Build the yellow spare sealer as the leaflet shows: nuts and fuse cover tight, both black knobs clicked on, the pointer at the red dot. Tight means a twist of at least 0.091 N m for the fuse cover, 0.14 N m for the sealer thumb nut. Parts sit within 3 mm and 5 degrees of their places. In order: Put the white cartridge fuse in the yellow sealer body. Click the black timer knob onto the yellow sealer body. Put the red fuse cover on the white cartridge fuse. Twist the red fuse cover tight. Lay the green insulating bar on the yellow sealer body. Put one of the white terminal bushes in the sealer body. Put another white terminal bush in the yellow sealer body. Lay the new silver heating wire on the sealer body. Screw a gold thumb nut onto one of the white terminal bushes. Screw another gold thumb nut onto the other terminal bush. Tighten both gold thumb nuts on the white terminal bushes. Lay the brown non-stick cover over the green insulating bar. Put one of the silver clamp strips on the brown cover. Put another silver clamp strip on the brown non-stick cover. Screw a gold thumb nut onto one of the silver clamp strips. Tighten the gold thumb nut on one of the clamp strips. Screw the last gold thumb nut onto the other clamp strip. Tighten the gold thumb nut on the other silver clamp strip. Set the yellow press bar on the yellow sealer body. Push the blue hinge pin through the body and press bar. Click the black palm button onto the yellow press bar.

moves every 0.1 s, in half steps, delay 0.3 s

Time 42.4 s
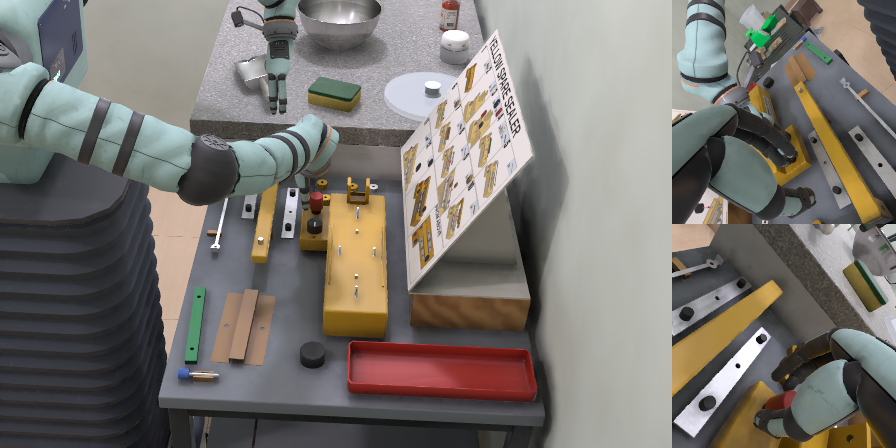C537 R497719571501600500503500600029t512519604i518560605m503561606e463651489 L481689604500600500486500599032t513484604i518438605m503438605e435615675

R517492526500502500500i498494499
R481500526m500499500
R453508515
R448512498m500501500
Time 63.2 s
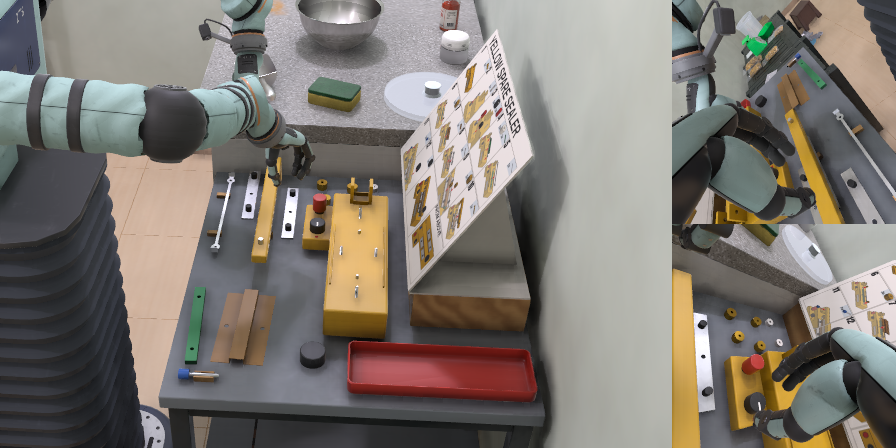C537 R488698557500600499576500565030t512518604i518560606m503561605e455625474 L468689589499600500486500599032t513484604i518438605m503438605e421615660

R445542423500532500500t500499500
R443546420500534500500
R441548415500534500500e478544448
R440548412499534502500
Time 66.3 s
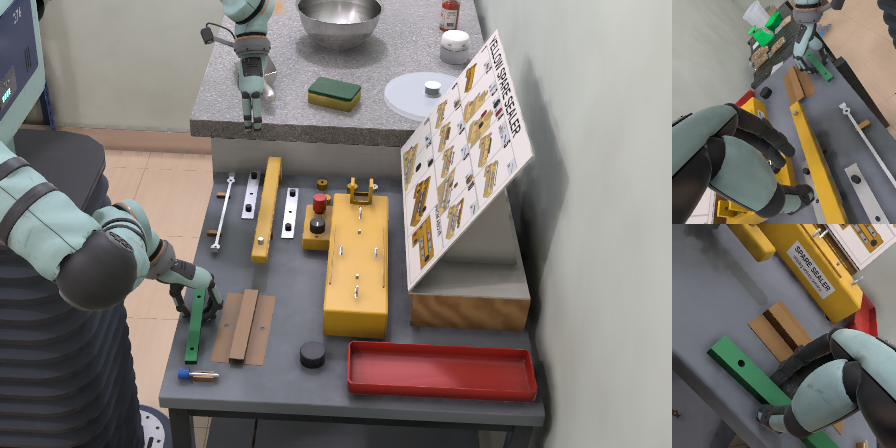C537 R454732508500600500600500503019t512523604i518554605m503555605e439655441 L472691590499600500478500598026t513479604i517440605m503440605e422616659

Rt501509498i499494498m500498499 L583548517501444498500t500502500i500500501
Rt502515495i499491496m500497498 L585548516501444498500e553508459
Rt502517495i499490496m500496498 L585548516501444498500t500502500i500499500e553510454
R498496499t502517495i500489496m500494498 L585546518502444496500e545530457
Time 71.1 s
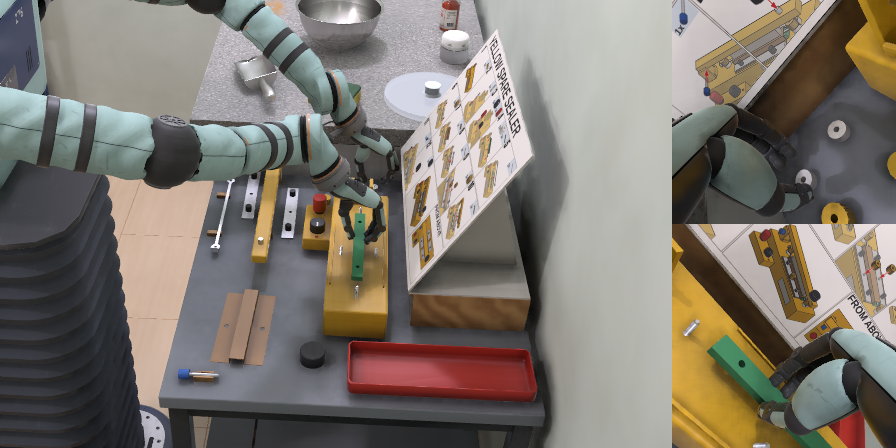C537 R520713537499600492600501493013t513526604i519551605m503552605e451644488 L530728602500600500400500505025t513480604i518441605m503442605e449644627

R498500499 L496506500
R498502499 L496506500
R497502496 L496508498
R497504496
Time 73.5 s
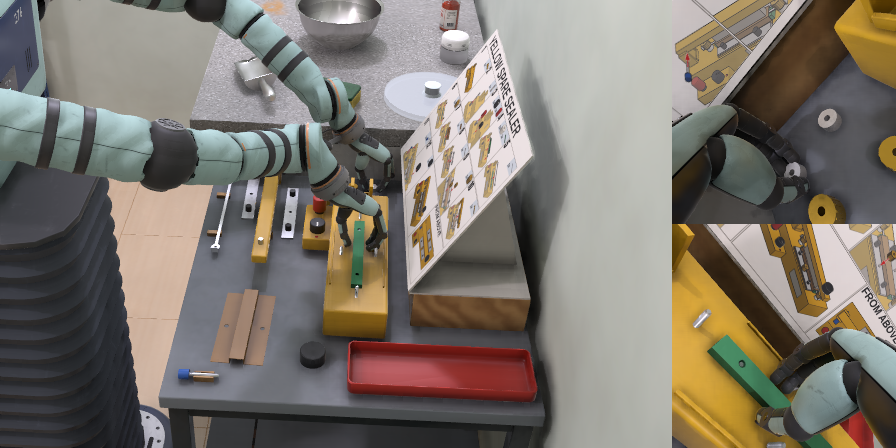C537 R520717538499600492600501493024t512521604i519556605m504557605e450646490 L529732602500600500400500505011t513473604i518449605m503450605e448647626

R492470489i499502500m500501500 L497464496498500499500m501503499
R477464469503500499500i499500500e517470441 L497440496
R459462447504500500500i499499500 L495418496i499504499
R446458428504500500500 L492402485e501438525
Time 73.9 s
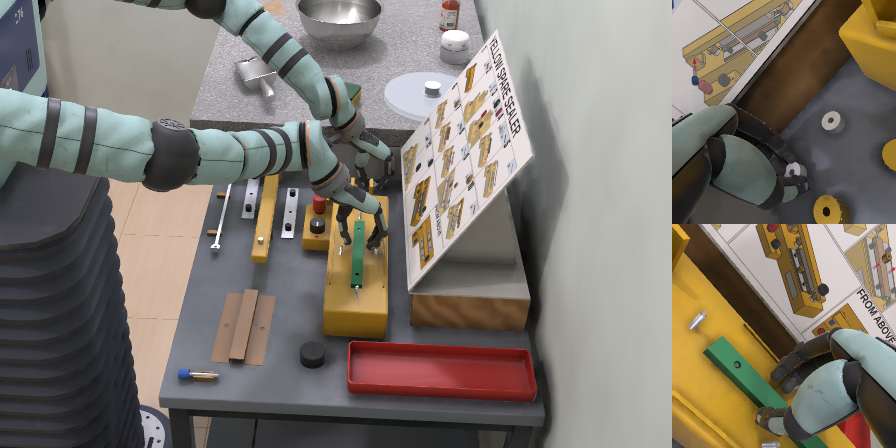C537 R520715537499600492600501493025t512521604i519559605m504558605e451645489 L529730602500600500400500505010t514473604i518449605m503451605e448646627

R441454419506500501500 L490400464t500491498i499506499e504436515
R442456422506498501500 L484426431500508500500t500490498i500507498
R449462430505498503500 L480458402500514500500t500489497m500504498
R458466443 L478480388499514502500
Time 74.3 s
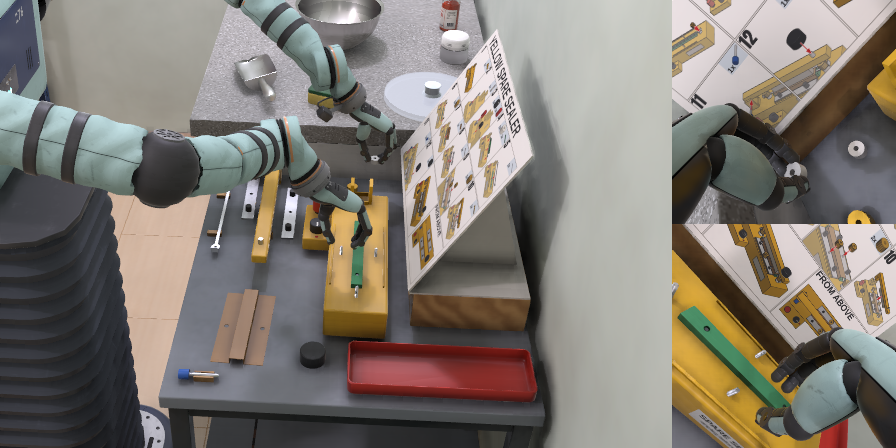C537 R511707526500600495600499493025t512521604i518558605m503558605e453638470 L529712600501600500400501505011t514473604i517449605m504451605e448635633

R466474455504500502500 L476494387499512502500
R475482468 L477496394500512500500t499490497
R483486479 L478498406500512500500e522506448
R492490489 L481508427500510500500e517508455
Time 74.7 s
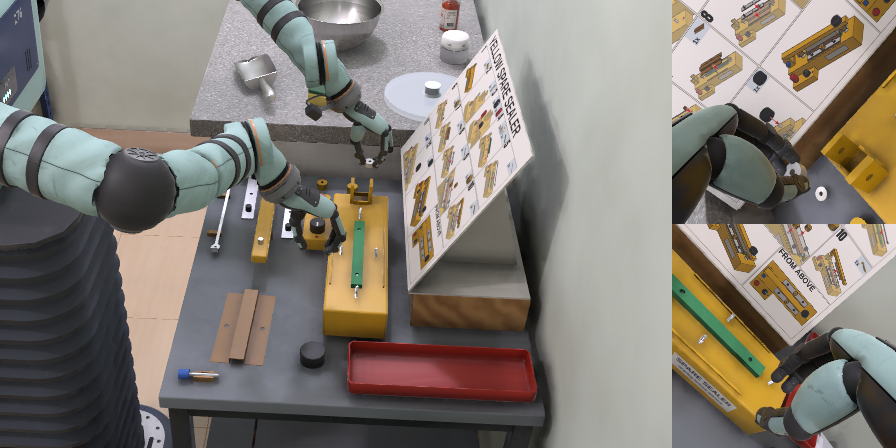C537 R501699512501600499600499494025t512521604i518558605m503558605e450632449 L525705579500600500401500514010t514473604i518449605m503451605e450630630

L486516449498506499500
R497498501 L492522474
L497520492
L497510501
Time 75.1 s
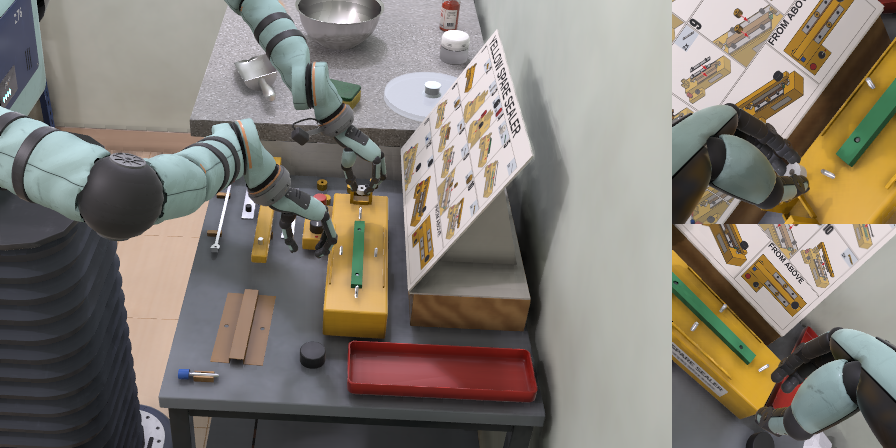C537 R498697508500600500600500494025t512521604i518558605m503558605e447629443 L521706560500600500402500522010t513472604i518449605m503451605e455631620

hold
hold
hold
hold
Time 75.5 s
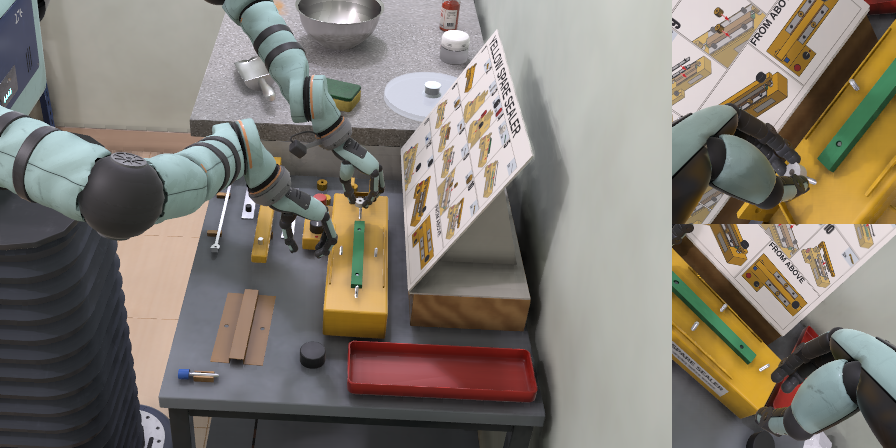C537 R498697508500600500600500494025t512521604i518558605m503558605e447630443 L520710558500600499403501522010t513472604i518450605m503451605e455635617

hold
R499498502 L499498502
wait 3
L497498501
L499500502
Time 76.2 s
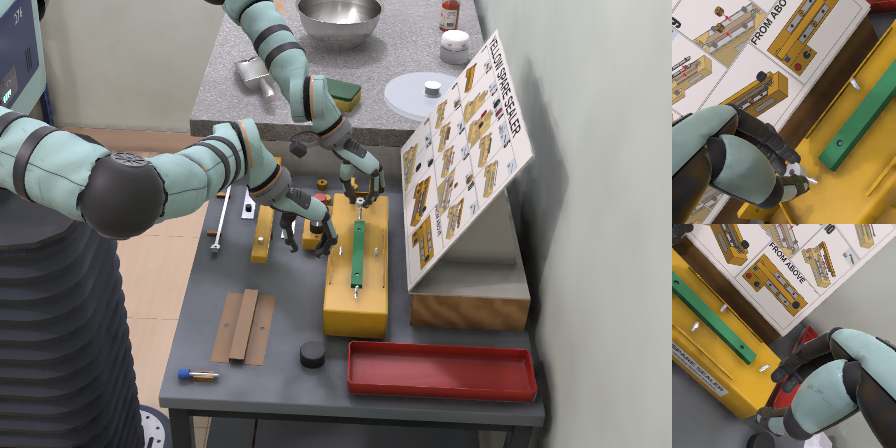C537 R498697508500600500600500494025t512521604i518558605m503558605e448630444 L520710558500600499403501522010t513472604i518450605m503451605e455635617

L500504500
L500506500
L499506502
L497506501
L496508500
L497508501
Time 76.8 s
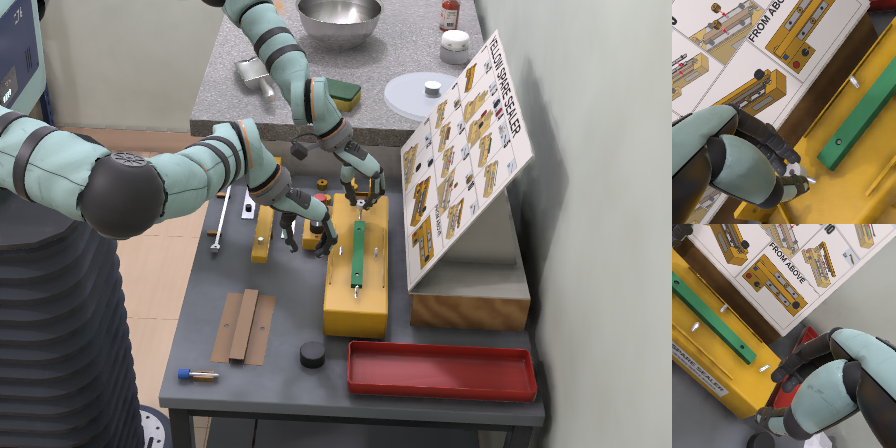C537 R498697508500600500600500494025t512521604i518558605m503558605e448630444 L521711558500600499403501522010t513472604i518450605m503451605e455636617

L498508499
L498508499
L498506499
L497506501
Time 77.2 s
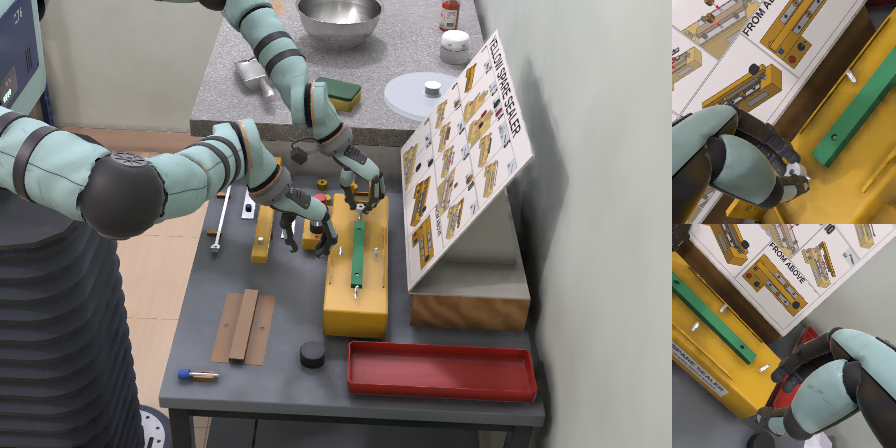C537 R498697508500600500600500494025t512521604i518558605m503558605e448630444 L521714559500600499403501522010t513472604i518450605m503451605e455637616

L497508501
L497508501
L497504501
hold
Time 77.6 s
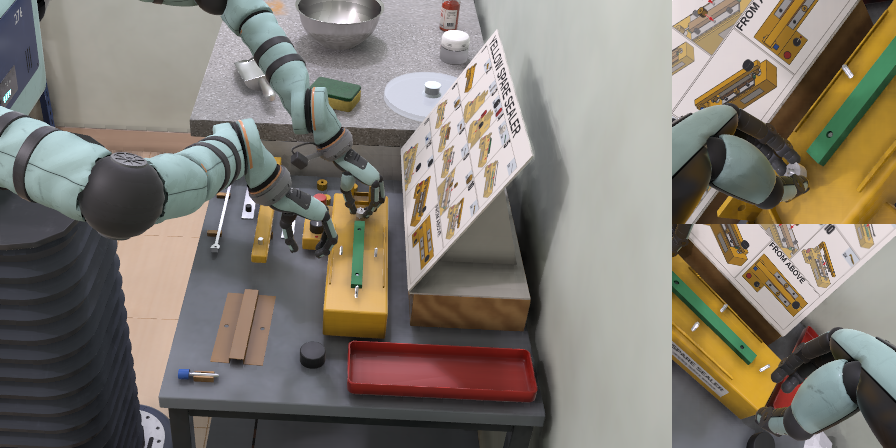C537 R498697508500600500600500494025t512521604i518558605m503558605e448630444 L521716558500600499403501522010t513472604i518450605m503451605e455639615

hold
hold
hold
hold
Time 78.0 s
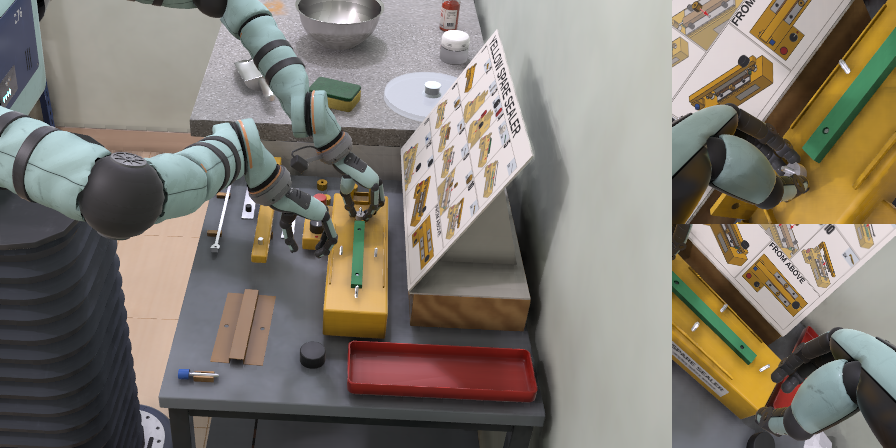C537 R498697508500600500600500494025t512521604i518558605m503558605e448630444 L521717559500600499403501522010t513472604i518450605m503451605e455640615

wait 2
R487498494t500499500 L496498498t500493498i499505498m500502499
R476498486 Lt500498500i500501500m500501500
R463496476 Lt500501500i500499500m500499500
R453496469 Lt500502500i500499500m500499500
R445496463 Lt500502500i500498500m500498500
R441498461 Lt500503500i500498500m500497500
R447498466 Lt500507500i500493500m500492500
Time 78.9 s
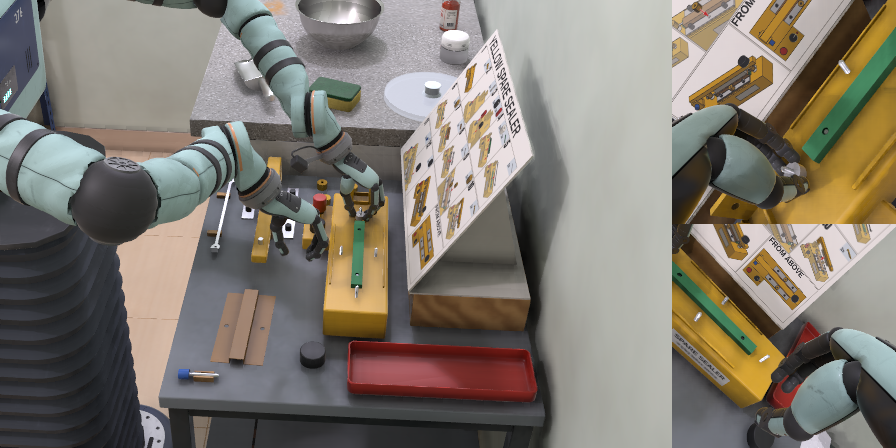C537 R494697505500600500600500494026t512520604i518558605m503558605e446629440 L521717558500600499403501522011t513473605i518448606m503450606e455640615

R457498473 L497496501t500508500i500492500m501492500
R469498481 L499484502t500508500m501495500
R478498490 L499466502t500503500i499498500
R489498495 L496446505t500499500i500501500
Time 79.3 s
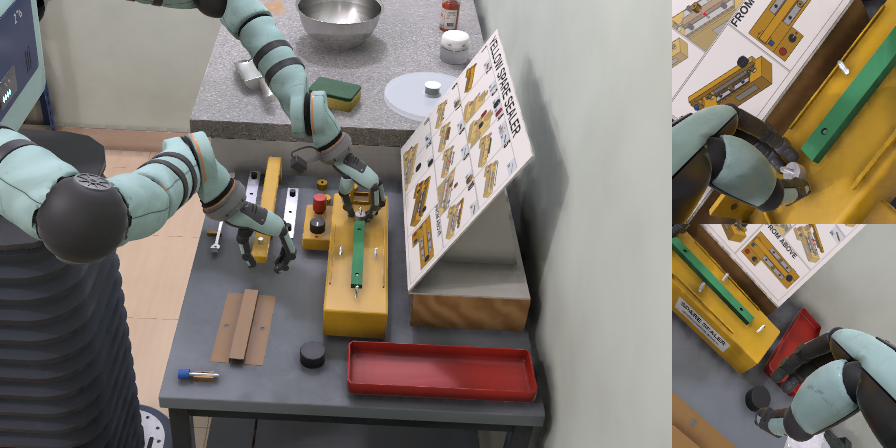C537 R482697498500600500600500494026t512520604i518558605m503558605e440628430 L521717558500600499403501522017t513476604i518446605m503446605e455640615

L493434514i500502500
R497496501 L484444548499500493500
L481462582498500486500
L502480598496500485500
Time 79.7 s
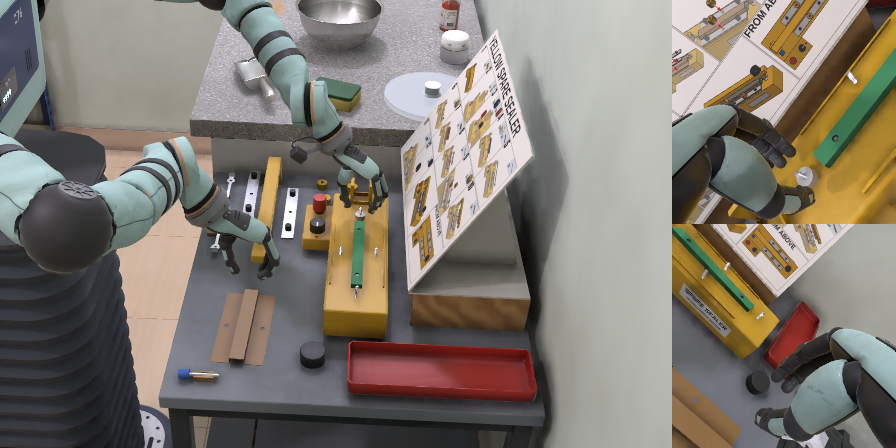C537 R477697495500600500600500494026t512520604i518558605m503558605e437628427 L521711559501600499403501522029t513482604i518440606m504441605e455636617

L530498600498502486500e473496547
L549522587497502488500
L555542566498500490500
L538564538499500493500
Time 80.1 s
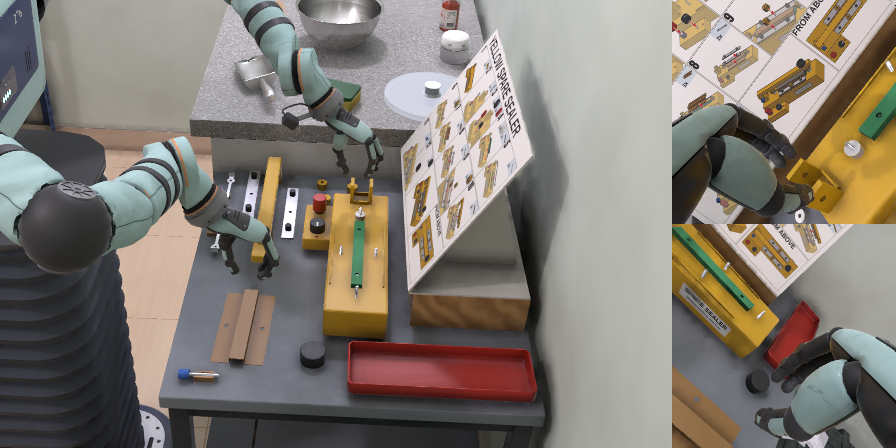C537 R477697495500600500600500494026t512520604i518558605m503558605e437628427 L520702573509600498403509522027t513480604i518442606m504441605e449631632

L515578516
L501574503
L496558500
L496540500
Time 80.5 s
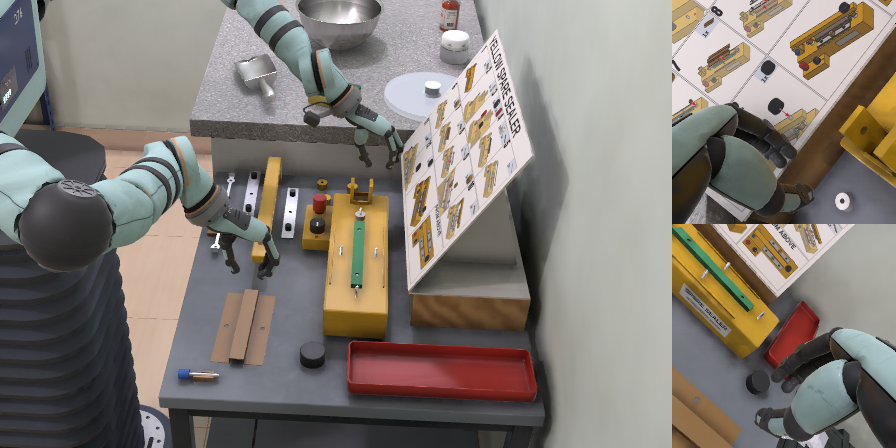C537 R478697495500600500600500494026t512520604i518558605m503558605e437628427 L531712588516599496404517523026t513480604i518442606m504441605e447637633

L498526499m499500500
L499512497
hold
hold
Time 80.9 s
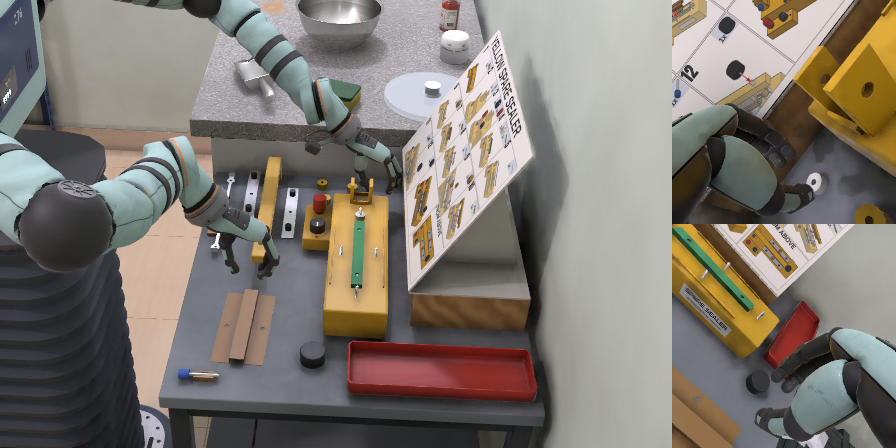C537 R477697495500600500600500494026t512520604i518558605m503558605e437628427 L531725589517599496404517523026t513480604i518442606m504441605e447647628

hold
L497506501
L500516500500498500500
L500518500
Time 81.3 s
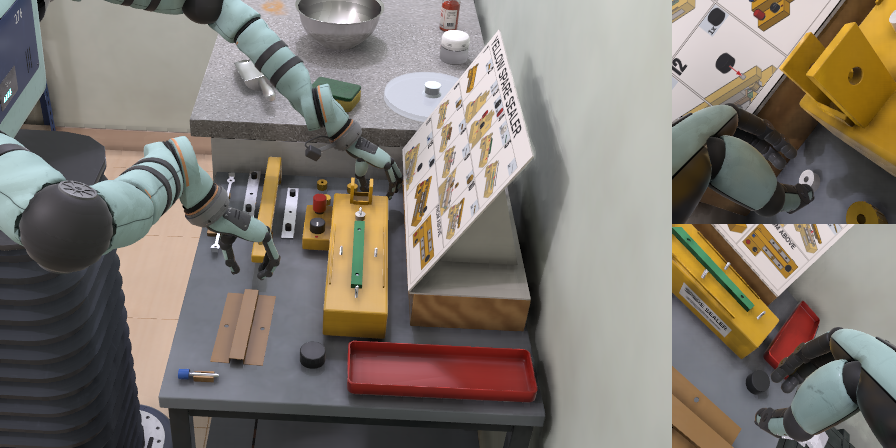C537 R477697495500600500600500494026t512520604i518558605m503558605e437628427 L531727589517599496404517523026t513480604i518442606m503441605e447649627

L500514500
L498506499501500498500
hold
hold
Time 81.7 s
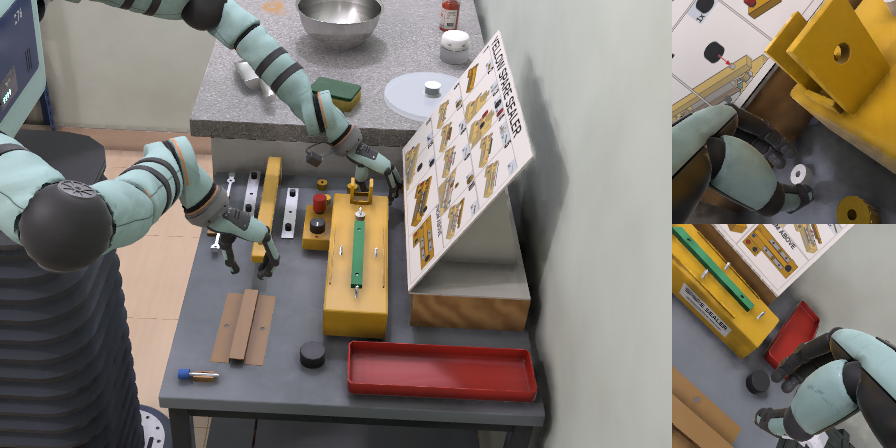C537 R477697495500600500600500494026t512520604i518558605m503558605e437628427 L532731589517599496404517522026t513480604i518442606m503441605e447651625

hold
Lt500498500i500504500m501503500
Lt500495500i500506500m501505500
Li500506500m500505500
Lt500496500i500506500m500505500
